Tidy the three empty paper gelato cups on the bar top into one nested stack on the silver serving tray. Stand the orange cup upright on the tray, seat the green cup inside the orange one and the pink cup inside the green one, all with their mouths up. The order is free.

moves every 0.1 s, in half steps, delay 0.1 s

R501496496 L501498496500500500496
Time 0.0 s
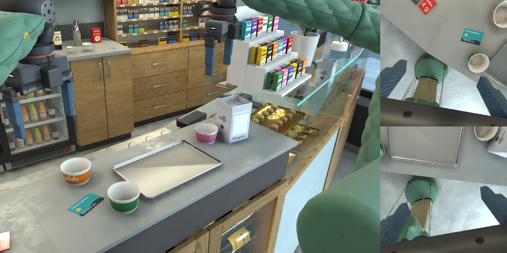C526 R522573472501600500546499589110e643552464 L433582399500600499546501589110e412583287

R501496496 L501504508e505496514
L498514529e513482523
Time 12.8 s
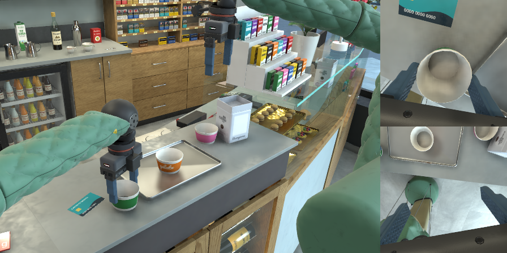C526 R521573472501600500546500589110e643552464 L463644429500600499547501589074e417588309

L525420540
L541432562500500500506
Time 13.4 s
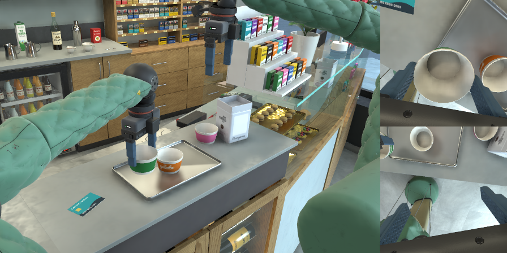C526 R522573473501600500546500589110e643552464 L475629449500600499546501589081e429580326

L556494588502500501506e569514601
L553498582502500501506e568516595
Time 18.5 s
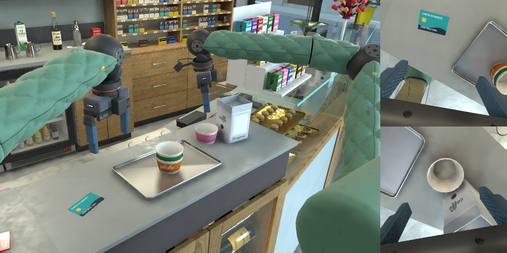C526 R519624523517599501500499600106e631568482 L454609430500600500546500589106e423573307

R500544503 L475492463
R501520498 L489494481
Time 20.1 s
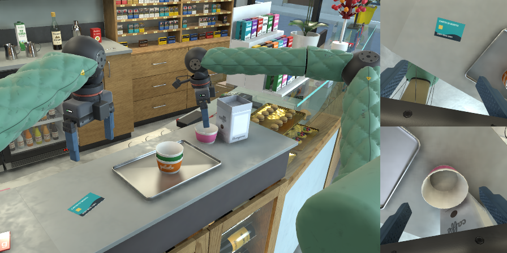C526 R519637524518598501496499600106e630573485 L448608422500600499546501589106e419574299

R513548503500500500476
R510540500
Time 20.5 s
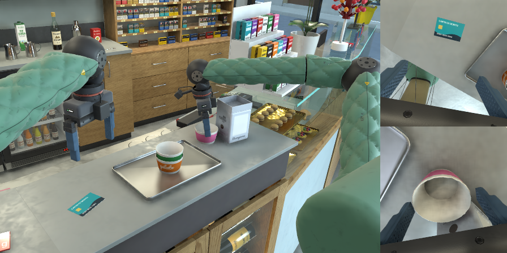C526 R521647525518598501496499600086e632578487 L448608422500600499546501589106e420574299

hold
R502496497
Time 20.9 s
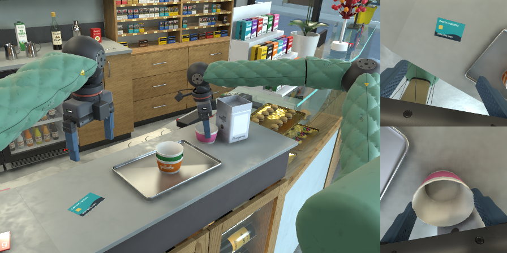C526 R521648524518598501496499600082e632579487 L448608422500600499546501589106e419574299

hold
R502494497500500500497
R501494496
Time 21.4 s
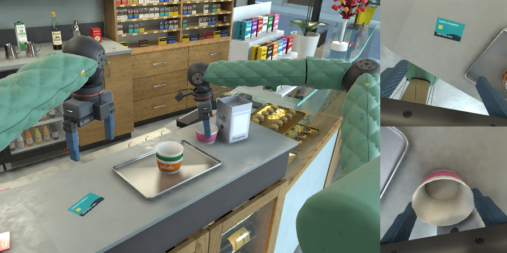C526 R521648525518598501496500600082e633579487 L448608422500600499546501589106e419574299

R502496497500500500497
R502496497500500500497
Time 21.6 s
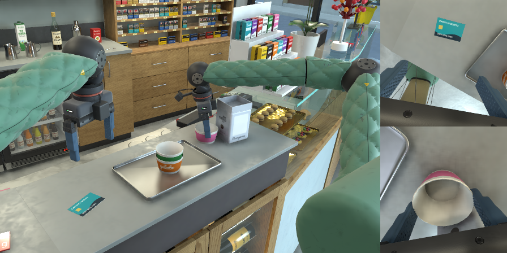C526 R521648524519598501496500600080e632579487 L448608422500600499546501589106e419574299

R502494497500500500497
R504494495500500500497
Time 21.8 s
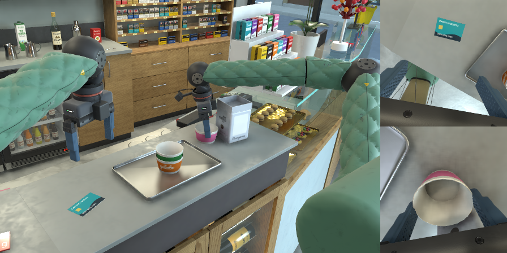C526 R521648525519598501496500600079e632579487 L448608422500600499546501589106e419574299

R504494495502500501497
R502494497502500501497
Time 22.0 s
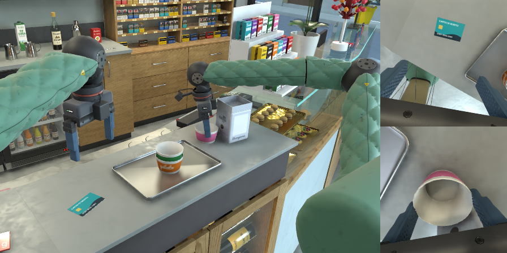C526 R521648525519598501496500600078e633579487 L448608422500600499546501589106e419574299

R502484497500500500497
R501464496500500500497
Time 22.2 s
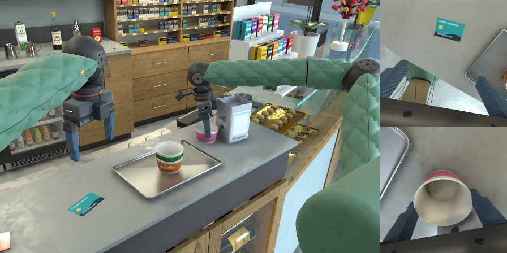C526 R521648524518598502496499600077e633580487 L448608422500600499546501589106e419574299

R496438489500500500497
R490416477500500500497
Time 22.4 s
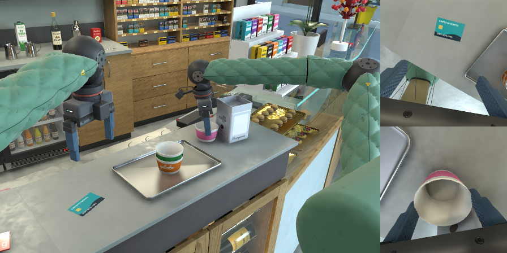C526 R521646524518598501496500600076e633578487 L448608422500600499546501589106e419574299

R479408461500500500497
R467420442501500498497
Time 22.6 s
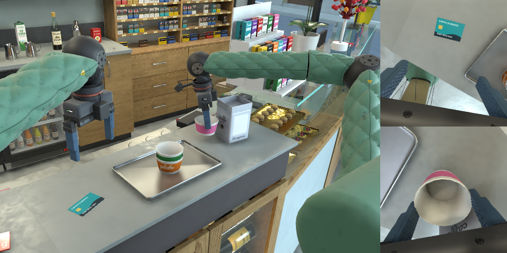C526 R520637523518598501496499600075e632575485 L448608422500600499546501589106e419574299

R456438426500500500497
R449460415500500500497e445446483
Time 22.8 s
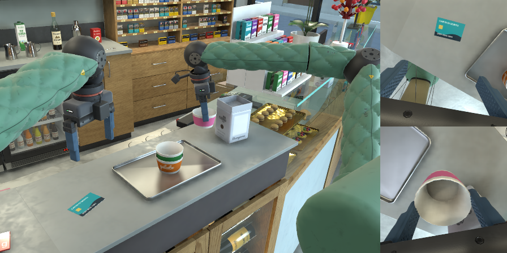C526 R516628517518598502496499600074e630569483 L448608422500600499546501589106e419574298

R448476410500500500497
R448488407500500500497
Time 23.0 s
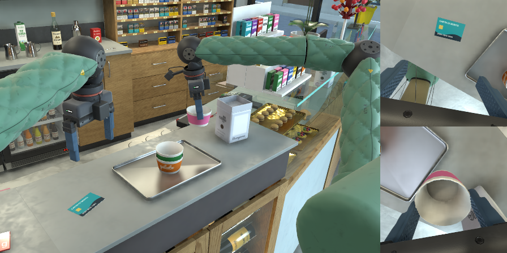C526 R511624509518598502496499600073e626563481 L448608422500600499546501589106e419574299

R448494404499500502497
R449498405499500502497
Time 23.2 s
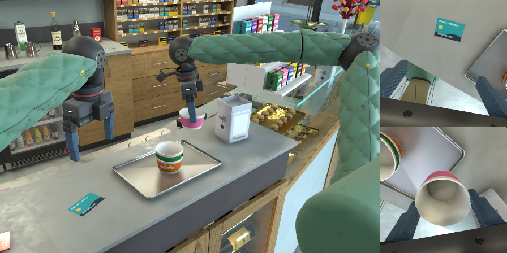C526 R505623499519598502496499600073e621558478 L448608422500600499546501589106e420574299

R451500409499500502497
R452502412499500502497
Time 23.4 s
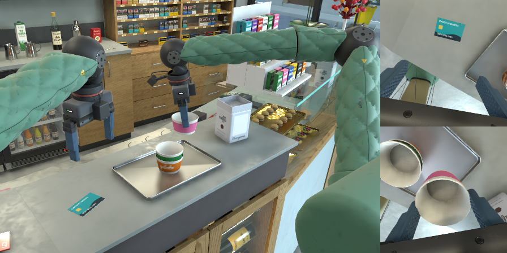C526 R500623490519598502496499600072e616554477 L448608422500600499546501589106e420574299

R461504429500500500497
R474508449500500500497
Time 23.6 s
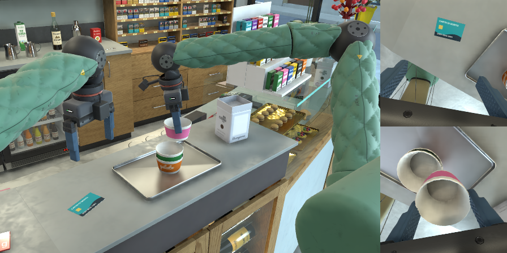C526 R494623481518598502496499600071e611551475 L448608422500600499546501589106e420574299

R488506470499500502497
R497502488497500500497
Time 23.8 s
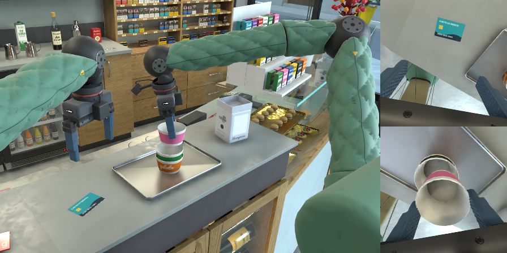C526 R491625475519598502496498600071e607548474 L448608422500600499546501589106e420574299

R501498496499500502497
R502496497500500500497
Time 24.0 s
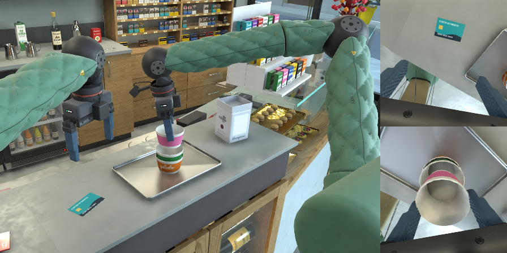C526 R490625474519598501496499600070e606548474 L448608422500600499546501589106e420574299

R501496496500500500497
R501496496500500500497
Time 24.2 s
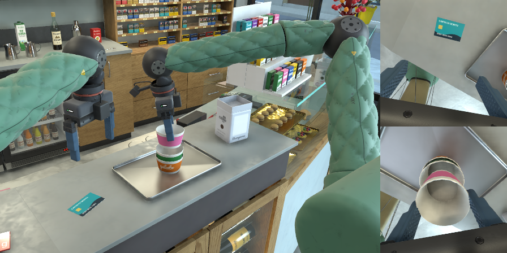C526 R490625474518598501496499600070e606548474 L448608422500600499546501589106e420574299

R501496496500500500497
R501496496500500500497
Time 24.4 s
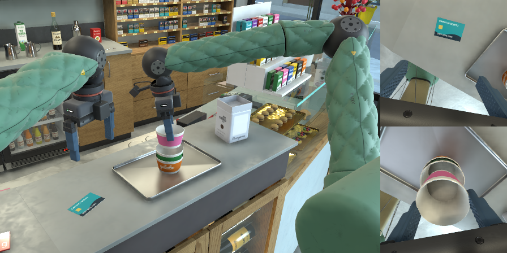C526 R490625474518598501496500600070e606548474 L448608422500600499546501589106e420574299

R500498497500500500497
R501498498500500500497
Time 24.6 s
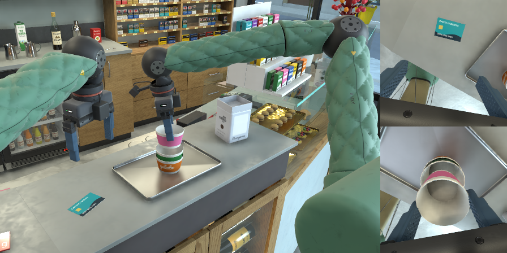C526 R490625473518598501496500600069e606548474 L448608422500600499546501589106e420574299

R502496497500500500497 L501498496
R501496496502500501497
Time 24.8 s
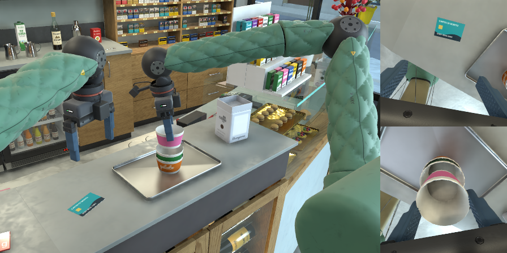C526 R490625474518598501496500600069e606548474 L448608422500600499546501589106e420574299

R501498496502500501497
R504514495500500500497
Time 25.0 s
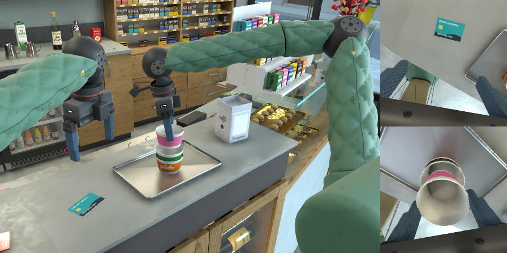C526 R490625474518598501496499600069e606548474 L448609422500600499546501589106e420574299

R504532495500500500497
R502542497500500500497
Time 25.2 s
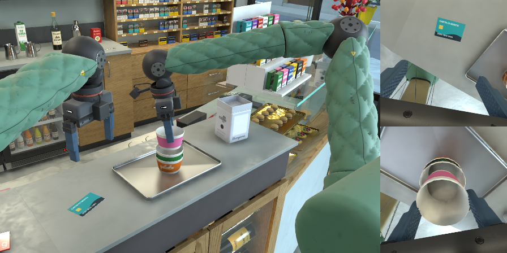C526 R490628473518598501496500600069e606549474 L448609422500600499546501589106e420574299

R502538497500500500497
R502528497500500500497
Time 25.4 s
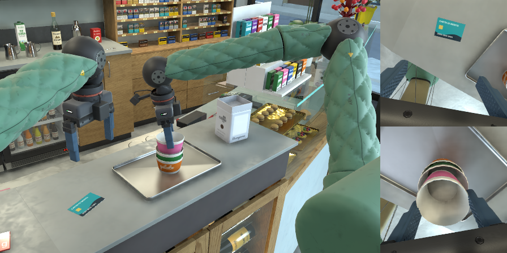C526 R490633473518598501496500600068e605550475 L448609422500600499546501589106e420574299

R502518497500500500497
R502508497
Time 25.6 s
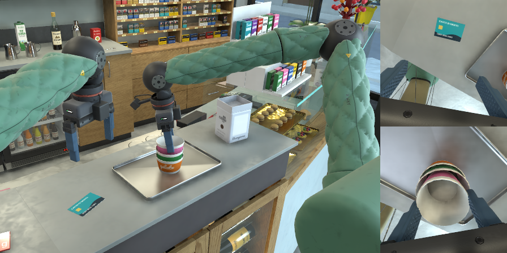C526 R490635474518598501496500600068e605551476 L448609422500600499546501589106e420574299

R502500497500500500497e480498500
Re480496500
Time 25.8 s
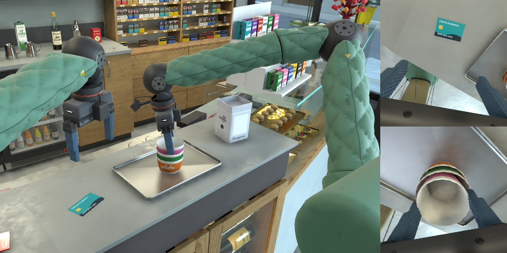C526 R490636474518598501496500600068e605551477 L448609422500600499546501589106e420574299

hold
hold
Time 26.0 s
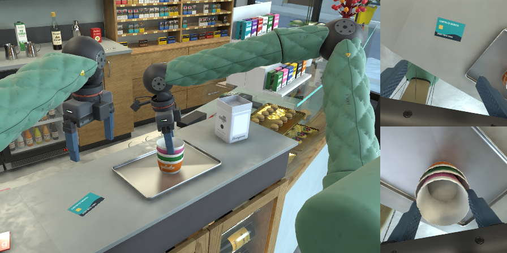C526 R491636474518598501496500600068e604551476 L448609422500600499546501589106e420574299

hold
hold
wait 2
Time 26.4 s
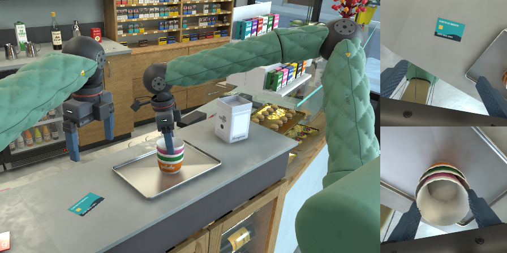C526 R491636474519598501496500600068e604551476 L448609422500600499546501589106e420574299

R502498497502500501537
hold
hold
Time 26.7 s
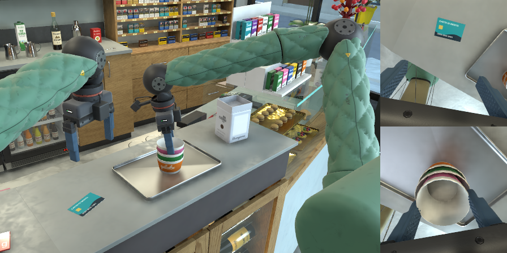C526 R491637474518598501496500600069e605551476 L448609422500600499546501589106e420574299

hold
R500496497
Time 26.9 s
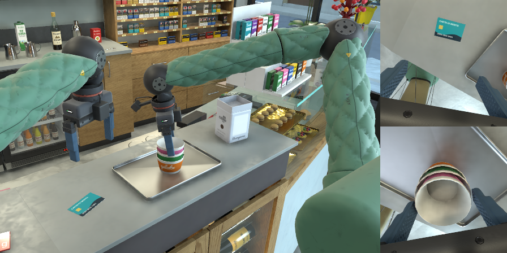C526 R491637474518598502496499600096e605551476 L448609422500600499546501589106e420574299

hold
hold
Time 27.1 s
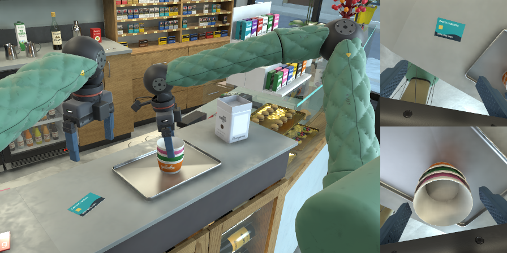C526 R491637474518598501496499600106e605551476 L448609422500600499546501589106e420574299

hold
R502496497
R502492497
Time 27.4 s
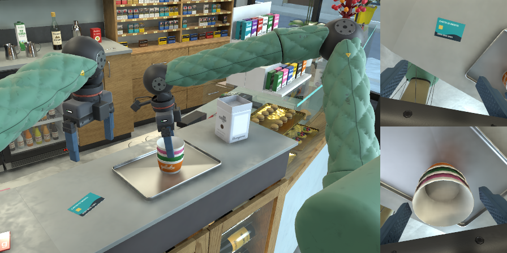C526 R490637474518598502496499600106e605550476 L448609422500600499546501589106e420574299

R502478497
R501458496
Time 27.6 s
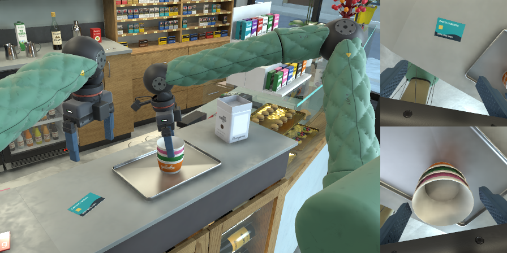C526 R491636474518598501496499600106e605550476 L448609422500600499546501589106e420574299

R503430492
R509412485
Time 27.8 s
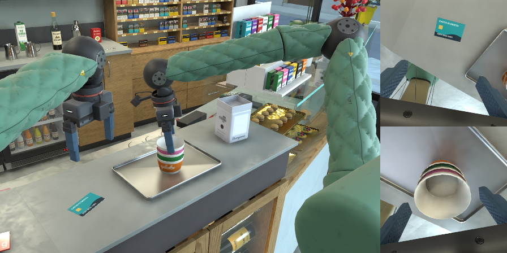C526 R491631474518598501496499600106e605550475 L448609422500600499546501589106e420574299

R528410471
R543420457
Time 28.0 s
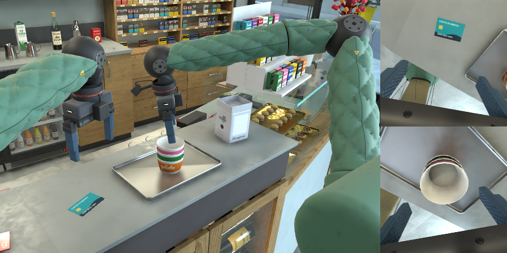C526 R492622472518598501496499600106e608547473 L448609422500600499546501589106e420574299

R552442446 L502496497
R550466445
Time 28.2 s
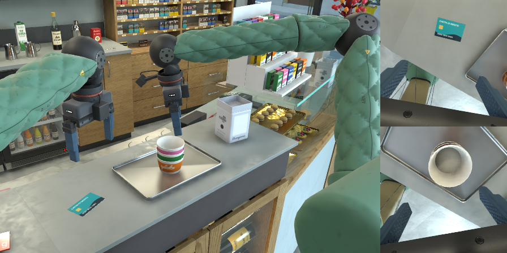C526 R496616469518598502496499600106e613546471 L448609422500600499546501589106e420574299

R540484455
R526492470
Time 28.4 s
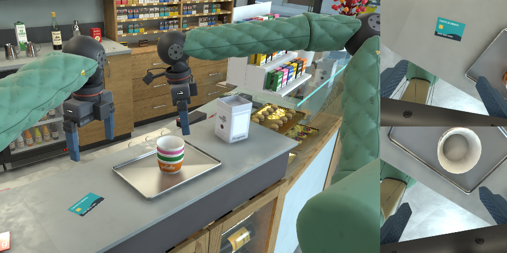C526 R502611462518598502495499600106e618545469 L448608422500600499546501589106e420574299

R512496484
hold
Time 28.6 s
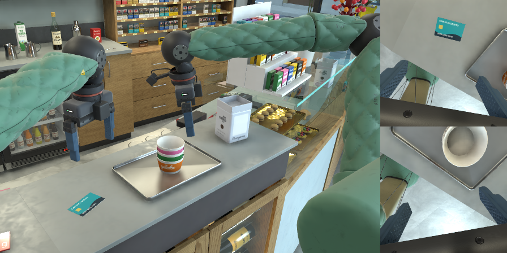C526 R504611460518598502496499600106e621546468 L448608422500600499546501589106e420574299

hold
R504496495
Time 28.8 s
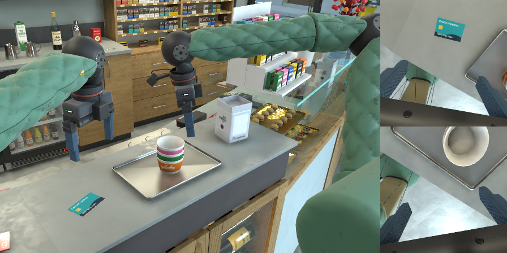C526 R504611460518598502496499600106e621546468 L448609422500600499546501589106e420574299

hold
hold
